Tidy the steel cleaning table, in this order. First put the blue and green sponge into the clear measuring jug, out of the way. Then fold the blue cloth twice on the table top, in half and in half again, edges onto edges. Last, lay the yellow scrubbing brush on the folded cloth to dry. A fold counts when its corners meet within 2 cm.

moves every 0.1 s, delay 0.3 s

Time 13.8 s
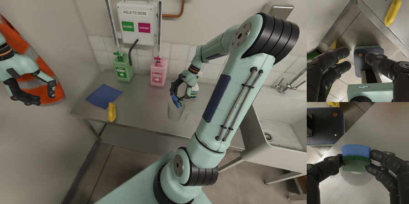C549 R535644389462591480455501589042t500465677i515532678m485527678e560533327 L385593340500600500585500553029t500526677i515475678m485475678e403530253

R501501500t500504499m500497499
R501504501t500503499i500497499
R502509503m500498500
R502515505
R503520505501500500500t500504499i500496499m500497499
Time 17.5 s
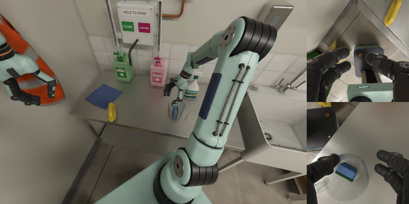C549 R526655394463591484464501593070t500453677i515546678m485546678e556537336 L385593340500600500584500553029t500526677i515475678m485475678e403530253

R447507514501514498500
R447507515501514498500
R447507515501513498500
R447507514502513498500
R447507514502514498500
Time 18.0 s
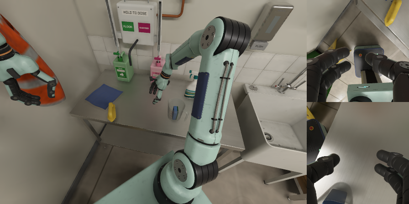C549 R495659403464593495490502599071t500453677i515546678m485546678e544538341 L385593340500600500585500553029t500526677i515475678m485475678e403530253

R447507514501514498500
R447506515501514498500
R447507515502514498500
R447507515502513498500
R447507515501513498500
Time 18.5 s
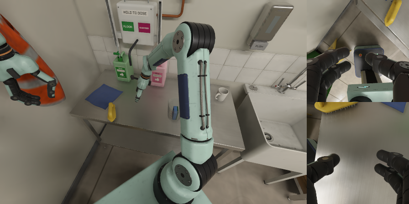C549 R468663411468595504515501599071t500453677i515546678m485546678e524542347 L385593340500600500584500553029t500526677i515475678m485475678e403530253

R447507515501514498500
R447507515502514498500
R446507514502513498500
R447508514501513498500
R449510514501514498500
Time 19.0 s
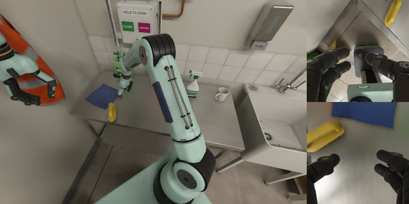C549 R440667419474596512539499592071t500453677i515546678m485546678e497551348 L385593340500600500584500553029t500526677i515475678m485475678e403530253

R453517513502514498500
R459524512502513498500
R467529510501511499500
R476530508501510499500
R485525505501507499500
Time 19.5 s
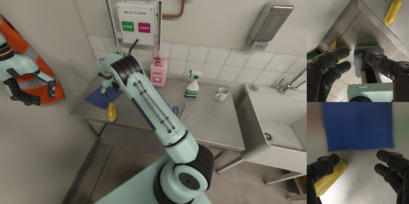C549 R413672426483597518560496580071t500453677i515546678m485546678e472571346 L385593340500600500584500553029t500526677i515475678m485475678e403530253

R491516503501505500500
R496507502
hold
hold
R500500500
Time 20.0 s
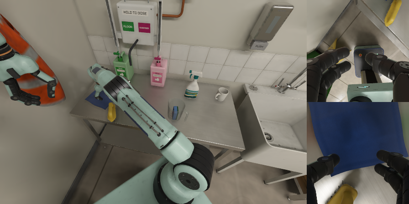C549 R401685430488597521572493569071t500453677i515546678m485546678e461592347 L385593340500600500585500553029t500526677i515475678m485475678e404530253

hold
R500503500
R499507501501499500500
R497513502
R496519502501499501500
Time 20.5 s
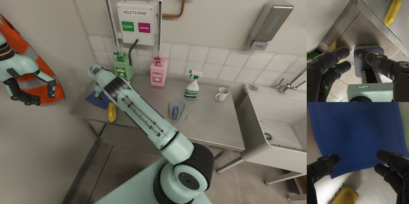C549 R401686430488597522573494568071t500453677i515546678m485546678e461593348 L385593340500600500584500553029t500526677i515475678m485475678e403530253

R496522503501498501500
R496522503
R497518502
R498514501
R499508501
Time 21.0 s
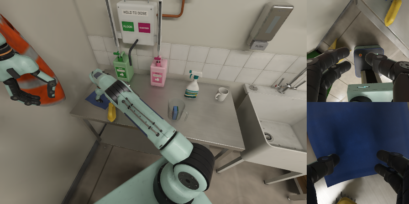C549 R399695431487596523571493570071t500453677i515546678m485546678e460598349 L385593340500600500584500553029t500526677i515475678m485475678e403530253

hold
R501506500
R502505499501500499500
R501504499
hold
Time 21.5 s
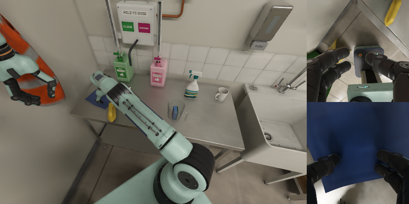C549 R398698432486596523571494570070t500454676i515546678m485546678e460603351 L385593340500600500585500553029t500526677i515475678m485475678e403530254

R502504501
R504504504
R508504509
R513504515
R517503520
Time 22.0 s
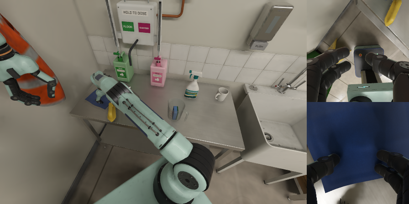C549 R398698432485596523571494570070t500453676i515546678m485546678e460602350 L385593340500600500584500553029t500526677i515475678m485475678e403530254

R520503523501499499500
R524502520500498499500
R529502515500497498500
R533503508500495498500t500502500
R537504502500494498500
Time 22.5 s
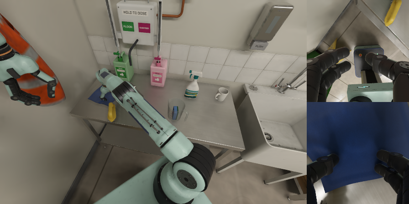C549 R404698440485596523570494571072t500452677i515546678m485546678e465605355 L385593340500600500585500553029t500526677i515475678m485475678e403530253

R541506497499493498500
R543507494499493498500
R545508493499493498500
R546510491499494497500
R546511490499495497500t500501501
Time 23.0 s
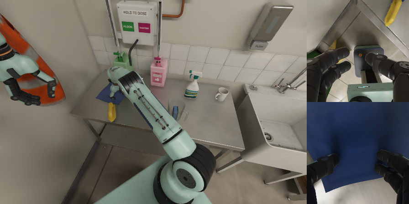C549 R423698443484597520563494578071t500453676i515546678m485546678e473594359 L385593340500600500584500553029t500526677i515475678m485475678e403530254

R548512489499496497500
R549512488499496497500m500500501
R550513487499496496500 L500500501
R549514486499496496500m500501501
R550514486499497496500
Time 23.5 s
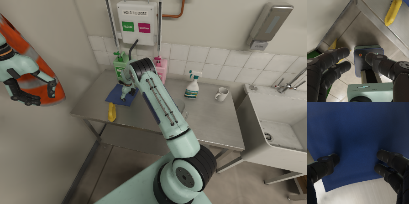C549 R445698439483597517555495583070t500453676i515546678m485545678e486579362 L385593340500600500585500553029t500526677i515475678m485475678e403530254

R549514484499497496500
R545514480499497496500
R539514474499497496500
R533514466498498496500
R528514460497498495500m500501501
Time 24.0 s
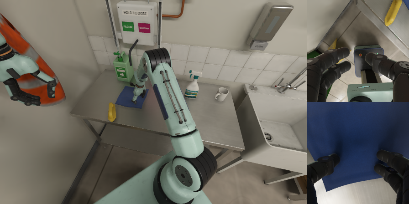C549 R468698432484598514551495586069t500454677i515546678m485545678e501569364 L385593340500600500585500553029t500526677i515475678m485475678e403530254

R524513455497499494500t500497501
R521513453497499495500t500495501
R520512452496499495500t500493502m500498501
R519511455496499495500t500492502m500497500
R517510459496500496500t500491502m500496500
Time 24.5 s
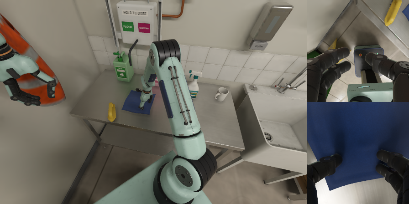C549 R482698415488599511548496587066t500458676i515546678m485548678e508559359 L385593340500600500584500553029t500526677i515475678m485475678e403530254

R513509467497500497500t500491501m500495500
R510508477498500497500t500491501m500495500
R506507486
R503507492t500494501m500496501
hold
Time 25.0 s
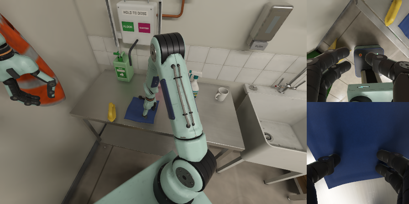C549 R489698396493600506548498588071t500453677i515546678m485547678e509551353 L385593340500600500584500554029t500526677i515475678m485475678e403530254

Rt500496501
Rt500498500i500499500m500498500
R501507497t500503500i500497500m500497500 L501501501
R501504497t500505499i500496499m500496499 L503505503500503500500
R502500497500499499500t500505500m500496500 L507510506500507500500
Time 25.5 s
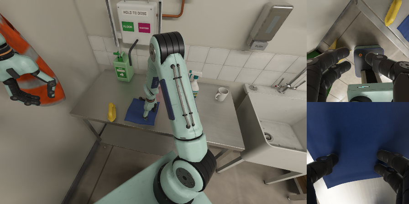C549 R490698394494600506548498588072t500451677i515546678m485545678e508550351 L385593340500600500584500553029t500526677i515475678m485475678e403530253

R502494497500498499500i500497500 L512519509500513500500
R502489495500497499500t500504500i500497500m500496500 L518527513500518500500
R502487491499494499500t500507499i500494500m500494499 L523534516500523500500
R503488488499491498500t500510498i500492499m500492499 L526538518500527500500
R505491485498490498500t500500501i500500501m500500501 L527541519500528500500
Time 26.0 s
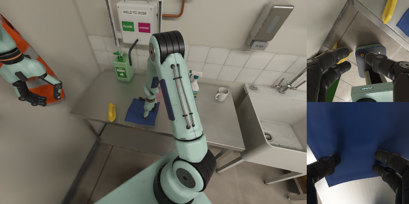C549 R491697392495600505547498588064t500455676i515542677m485541678e508549350 L388597342500600500590500545029t500526677i515475678m485475678e403530254

R505494483498489497500t500500501i500499501m500499501 L527541519501528500500
R505495482498488497500t500502501i500497501m500497501 L527541519501528499500
R505496482498488497500t500508500i500492500m500492500 L527541519501528499500
R504496484498489498500t500511500i500489500m500490500 L527541519501528500500
R504497487499491498500t500505500i500495500m500495500 L527541519501528500500
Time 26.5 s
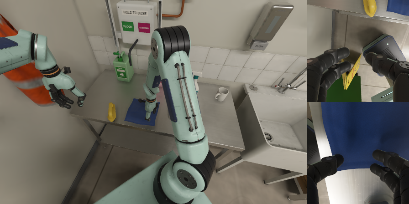C549 R493691385498600502530499595054t500461677i515537678m485536678e510544345 L402619352500600499600500493029t500526677i515475678m485475678e404534264

R503498490499494499500t500505500i500495500m500495500 L527541519501528500500
R502499494499496499500m500498500 L527541519501527499500
R501499497t500506499i500495499m500496499 L527541519501527499500
Rt500502500i500498500m500499500 L527541519500528500500e502525529
Rt500502499i500498499m500498499 L527541519500528500500
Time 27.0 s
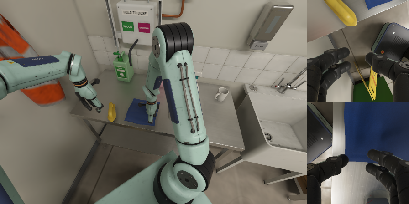C549 R495690378500600500514500599034t500471676i515527678m485526678e511541341 L417641363500600499584500445029t500526677i515475678m485475678e405542278

Rt500499500i500501500m500501500 L526540520501528500500
L526540519501528500500
Rt500499501i500501501m500501501 L527540519501528500500
L527541519501528499500
L527540519501527499500
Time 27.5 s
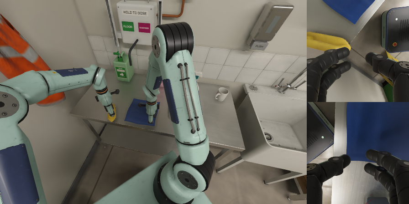C549 R495689377501600500513500599028t500474676i515525677m485524677e510540341 L431663373500600499546499411029t500526677i515475678m485475678e408556294

L524537517501524500500
L521531515501521500500
L514522511501515500500
L508514506501510500500
L504506503
